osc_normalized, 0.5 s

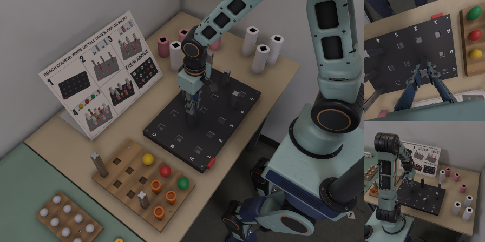R 412 62 137, 0 0 -100, 0 100 0, 19. Camera 84 574 929, 33 -46 -82, -80 -59 0

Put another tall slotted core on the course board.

[0.000, 0.000, 0.000, 0.000, 0.000, 0.000, 0.58]
